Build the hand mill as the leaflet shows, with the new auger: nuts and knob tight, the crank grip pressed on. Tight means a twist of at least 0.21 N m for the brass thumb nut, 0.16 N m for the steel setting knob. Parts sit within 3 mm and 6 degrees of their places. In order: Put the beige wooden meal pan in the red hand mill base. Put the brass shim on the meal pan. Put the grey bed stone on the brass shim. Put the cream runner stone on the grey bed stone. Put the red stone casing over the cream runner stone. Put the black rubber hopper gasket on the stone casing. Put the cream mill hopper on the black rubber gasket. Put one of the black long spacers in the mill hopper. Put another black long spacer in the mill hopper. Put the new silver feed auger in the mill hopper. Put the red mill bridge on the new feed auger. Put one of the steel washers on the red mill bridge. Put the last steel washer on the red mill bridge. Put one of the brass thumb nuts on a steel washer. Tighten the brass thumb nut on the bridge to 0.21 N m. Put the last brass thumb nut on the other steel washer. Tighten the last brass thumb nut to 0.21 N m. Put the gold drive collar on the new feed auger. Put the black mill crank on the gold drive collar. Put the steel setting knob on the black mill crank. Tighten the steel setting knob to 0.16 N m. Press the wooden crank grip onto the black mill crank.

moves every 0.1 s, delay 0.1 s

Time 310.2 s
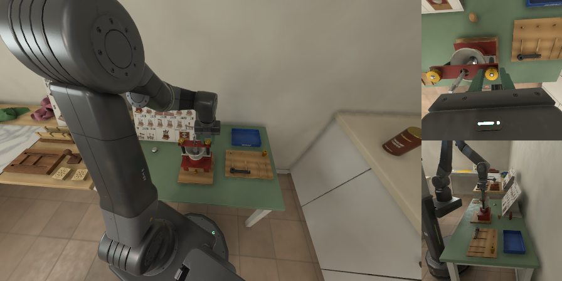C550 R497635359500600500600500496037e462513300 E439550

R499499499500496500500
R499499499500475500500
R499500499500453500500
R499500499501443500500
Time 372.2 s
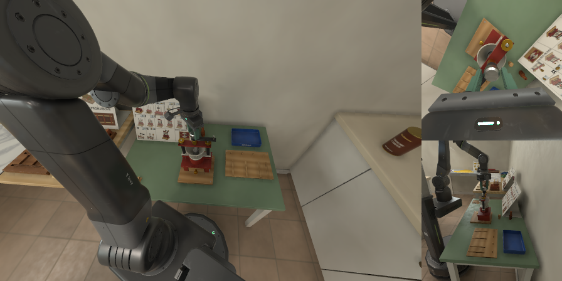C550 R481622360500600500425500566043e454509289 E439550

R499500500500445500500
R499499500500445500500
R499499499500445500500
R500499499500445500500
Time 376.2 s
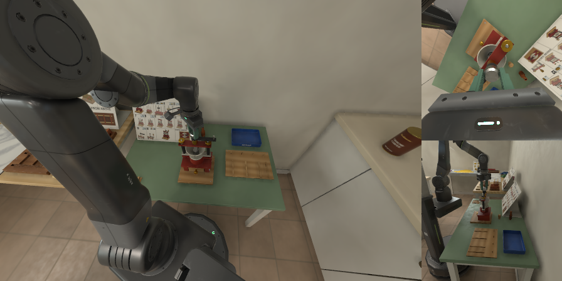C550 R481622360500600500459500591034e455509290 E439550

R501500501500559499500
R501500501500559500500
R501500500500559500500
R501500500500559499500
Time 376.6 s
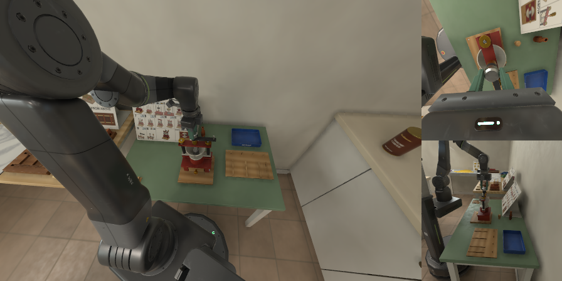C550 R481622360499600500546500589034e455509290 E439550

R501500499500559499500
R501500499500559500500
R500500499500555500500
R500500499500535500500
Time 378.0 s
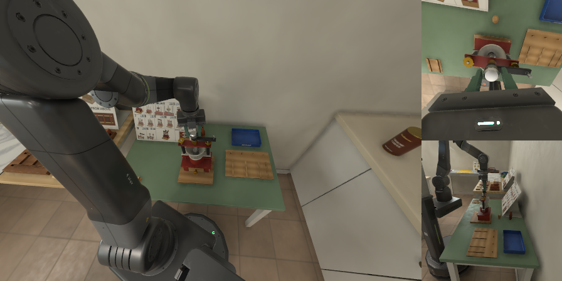C550 R481622360500600500596500527043e454509290 E439550

R500499499500441500500
R499499499500441500500
R499499499501441500500
R499500499501441500500
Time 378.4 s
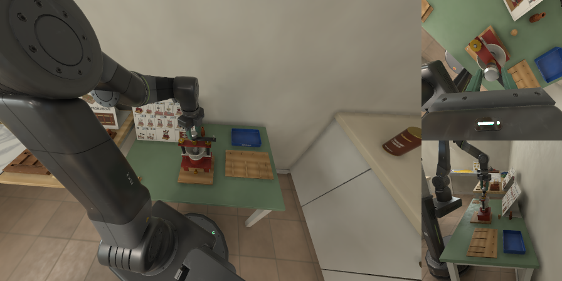C550 R481622360500600500541500591043e454509290 E439550

R500500499500441500500
R500500499500441500500
R499500500500441500500
R499499499500441499500
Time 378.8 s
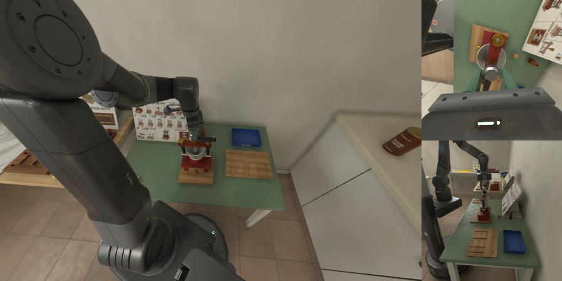C550 R481622360500600500454500589043e454509290 E439550

R499499499500441499500
R499500499500441500500
R499500499500441500500
R500500499500441500500
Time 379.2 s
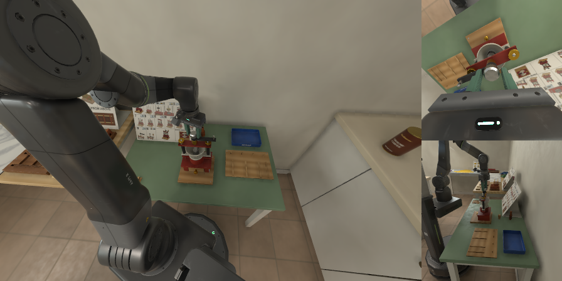C550 R481622360500600500402500520043e454509290 E439550

R499499499500441500500
R499499500500441500500
R499499500500441499500
R500500499500441499500
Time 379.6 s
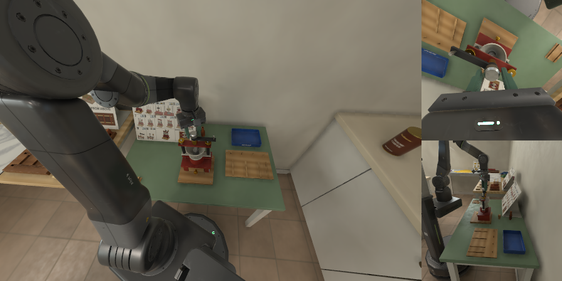C550 R481622361500600500423500436043e454509290 E439550

R500500499500441500500
R500500499500441500500
R499499499500441500500
R499499499500441500500
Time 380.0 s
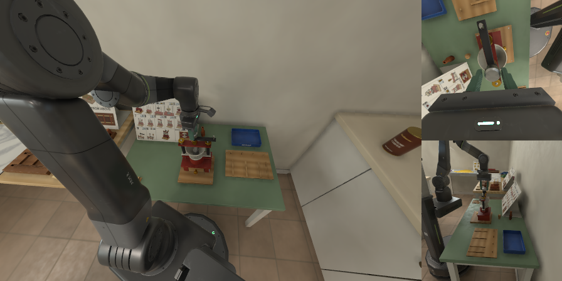C550 R481622361500600500502500400043e454509290 E439550

R499500500500441500500
R500500500500441500500
R500499499500441500500
R500499499501455500460
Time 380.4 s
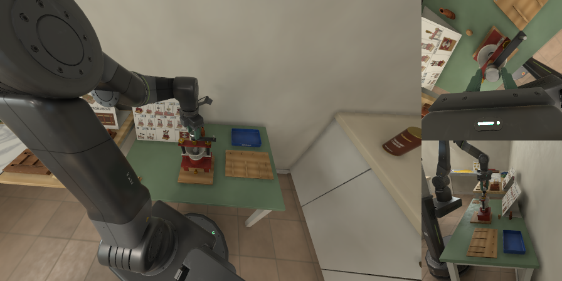C550 R481622361500600500579500439043e454509290 E439550

R499500499501478500460
R499500499500494500460
R499499499500500500460
R499499499500501500490
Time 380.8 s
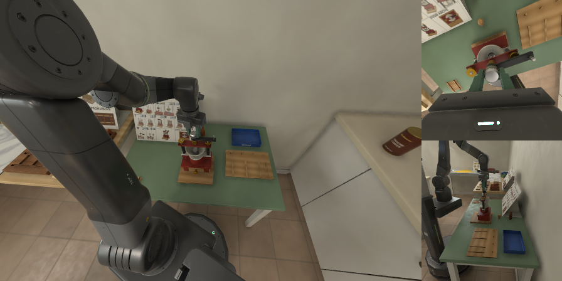C550 R481622360500600500594500466034e454509290 E439550

R499499499500501500490
R499499499500514500490
R499499499500537500500
R499499499500553500500
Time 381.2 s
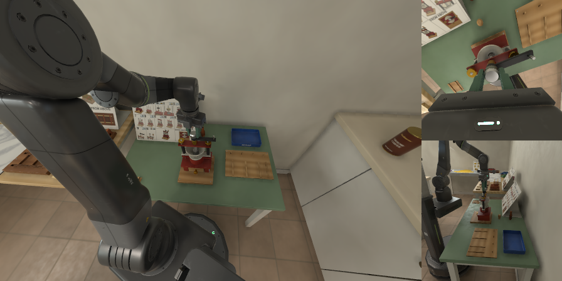C550 R481622360500600500587500451033e454509290 E439550

R499499499500558500500
R499499499500559500500
R499500499500559500500
R499500500500559500500
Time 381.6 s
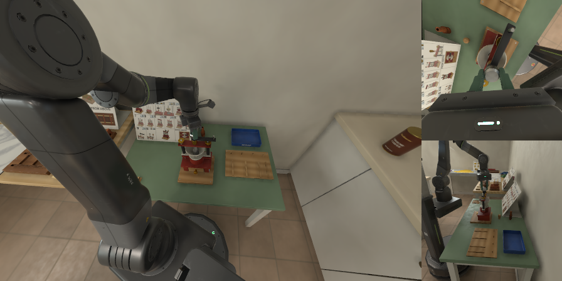C550 R481622360500600500518500402033e454509290 E439550

R498500500500559500500
R498500500500559500500
R499500501500559500500
R499500501501560500500
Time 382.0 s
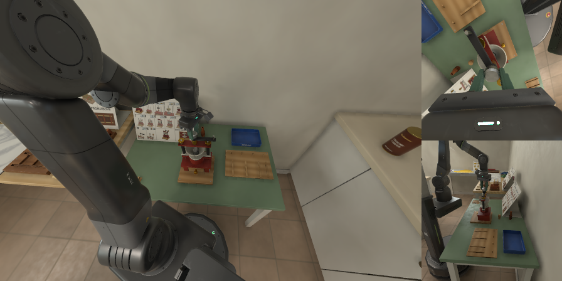C550 R481622360500600500435500424033e454509290 E439550

R499499501501560500500
R499499501500559500500
R499499501501559500500
R500499502501559500500
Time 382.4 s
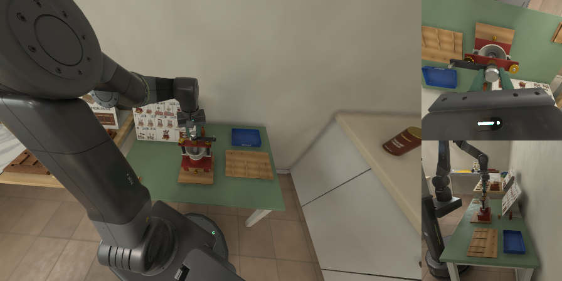C550 R481622360500600499400500504033e454509290 E439550

R500499502501559500500
R500499502501559500500
R501499502500559500500
R501499501500559499500
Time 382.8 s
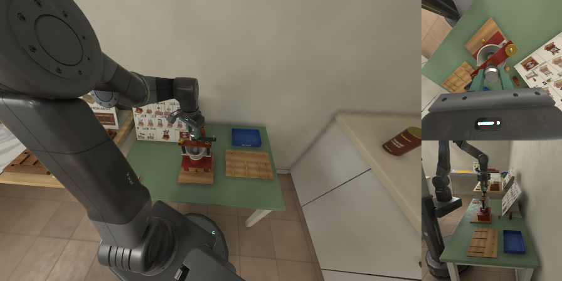C550 R481622360500600500440500580033e455509290 E439550

R501499501500559499500
R501499501500559499500
R501499500500559499500
R501499500500559499500
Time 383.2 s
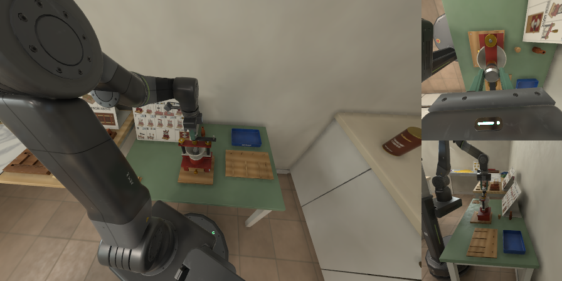C550 R481622360500600500525500597033e455509290 E439550

R501499500500559500500
R501499499500559500500
R501499499500559500500
R500499499500546500500
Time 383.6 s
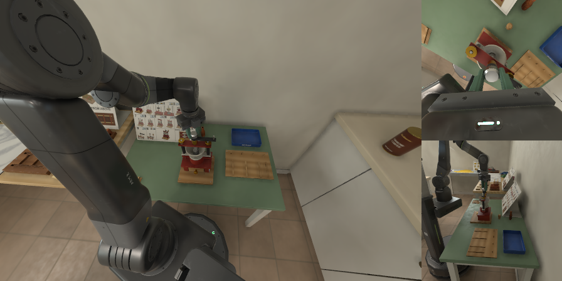C550 R481622360500600500591500541033e455509290 E439550

R500499499500522500500
R500499498500506500500
hold
hold
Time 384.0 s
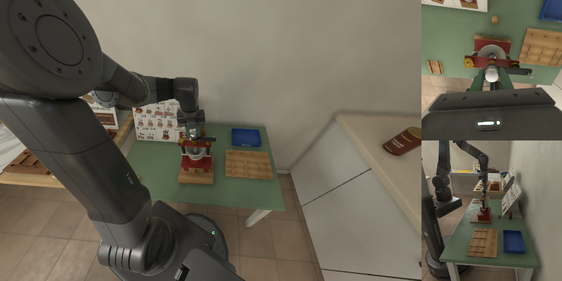C550 R481622360500600500599500511033e454509290 E439550

R500499498500500500514
R500499498500500500510
hold
hold
hold
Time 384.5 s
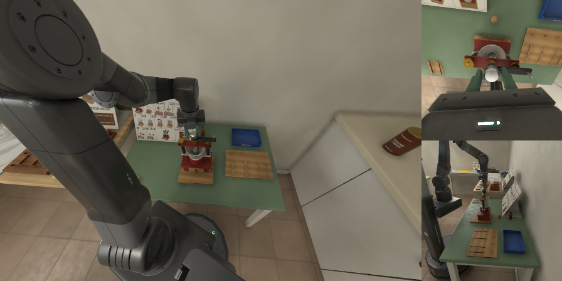C550 R481622360500600500599500511043e454509290 E439550

hold
R499500500500487500500
R499500500500465500500
R499499499500449500500
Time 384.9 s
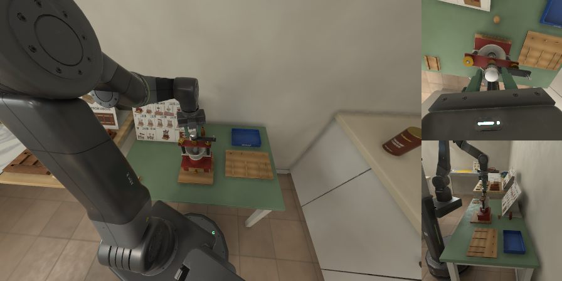C550 R481622360500600500594500535043e454509290 E439550

R499499499500445500500
R500499499500444500500
R500500499500444500500
R500500499500445500500
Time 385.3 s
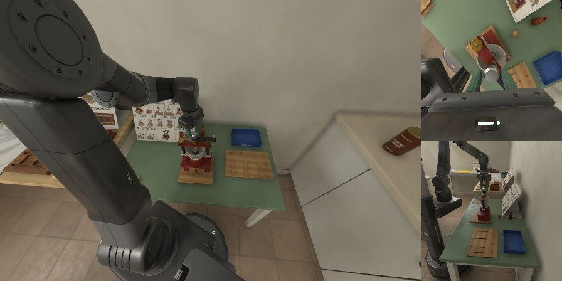C550 R481622360500600500536500593043e454509290 E439550

R499499499500445500500
R499499500500444500500
R499500500501444500500
R500500499500444500500
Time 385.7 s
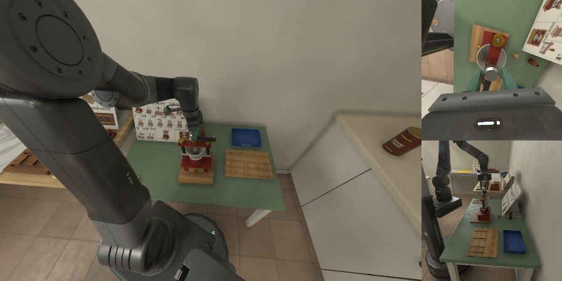C550 R481622360500600500455500589043e454509290 E439550

R500499498500444500500
R499500499500445500500
R499500499500445500500
R499499499500444500500
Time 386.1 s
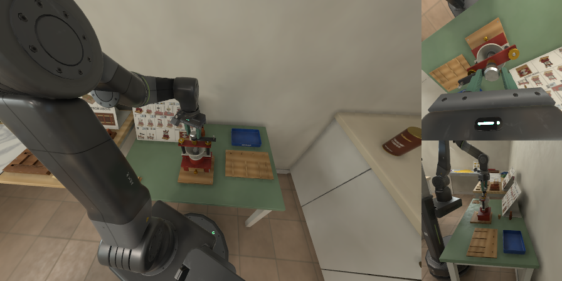C550 R481622360500600500403500526043e454509290 E439550

R499499499500444500500
R499499499500445499500
R500500500500445499500
R500500500500444500500
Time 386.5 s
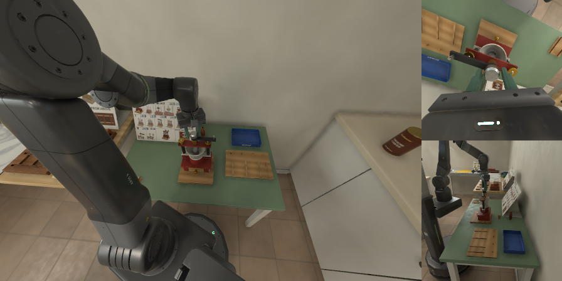C550 R481622360501600500417500445043e454509290 E439550

R500500499500444500500
R499499499500444500500
R499499499500444500500
R499499500500457500460
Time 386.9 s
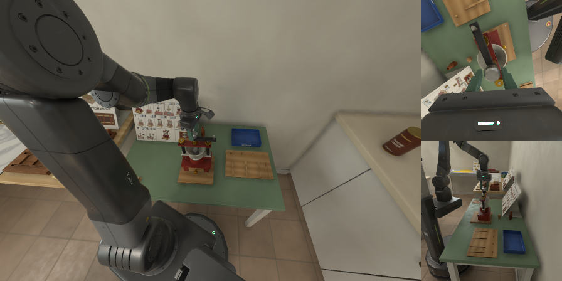C550 R481622360500600500487500401043e454509290 E439550

R500500499500480500460
R500500499500495500460
hold
hold
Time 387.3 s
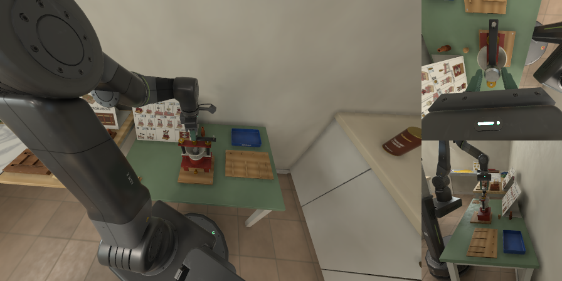C550 R481622360500600500505500400034e454509290 E439550

R499499500501500500490
R499499500501514500490
R499499500500538500490
R499499501501554500500
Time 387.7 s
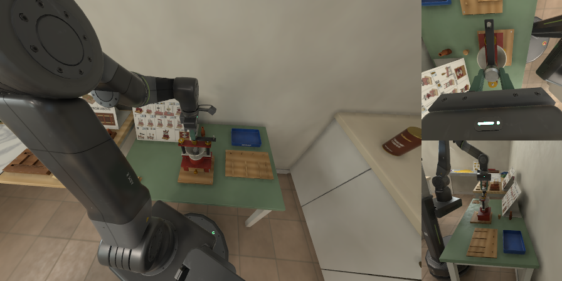C550 R481622360500600500479500402034e454509290 E439550

R499499501501559500500
R499499501500555500500
R499499501501546500500
R499499501501541500500
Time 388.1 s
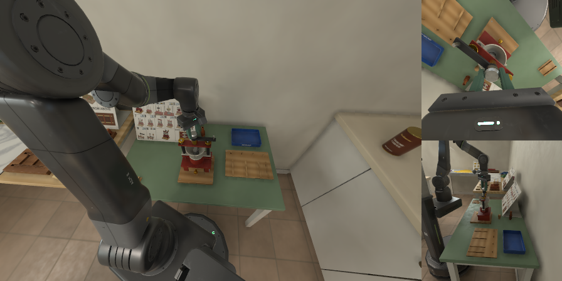C550 R481622360500600500416500446034e454509290 E439550

R499499501500539500500
R499500500500497500500
hold
hold
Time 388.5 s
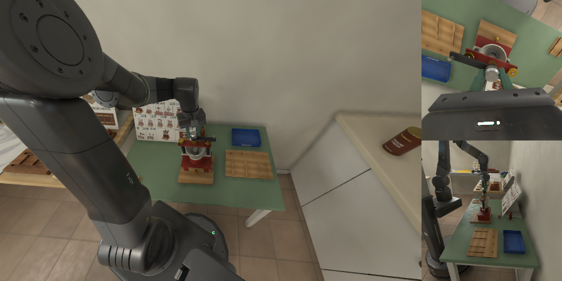C550 R481622360500600499409500458034e454509290 E439550

hold
hold
R499500500500502500500
R499500500500505500500
R499500500500505500500
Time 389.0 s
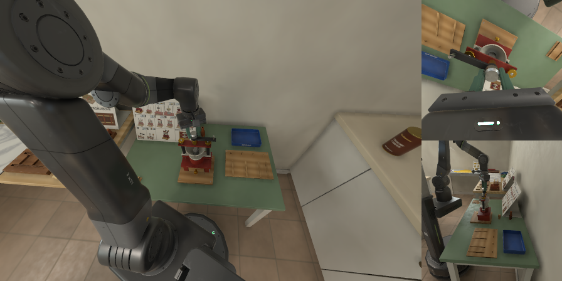C550 R481622360500600499408500460034e454509290 E439550

hold
hold
R499500500500501500514
R499500500500501500511
hold
